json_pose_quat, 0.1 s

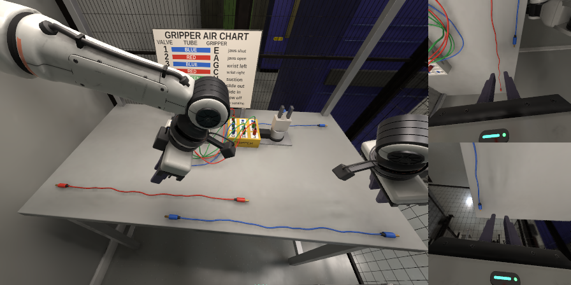R 316 -445 972, 4 -54 -84, 99 -12 12, 25. L 368 136 1012, 7 53 -85, -100 5 -6, 25. Camera 149 -3 1358, 68 -2 -73, -3 -100 0
{"right": {"position": [0.316, -0.445, 0.972], "rotation": [0.229, 0.727, 0.624, -0.170], "gripper": 0.025}, "left": {"position": [0.368, 0.136, 1.012], "rotation": [0.219, -0.669, 0.689, 0.172], "gripper": 0.025}}

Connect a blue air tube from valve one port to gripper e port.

{"right": {"position": [0.284, -0.461, 0.955], "rotation": [0.262, 0.689, 0.637, -0.224]}, "left": {"position": [0.342, 0.125, 0.991], "rotation": [0.263, -0.642, 0.686, 0.221]}}
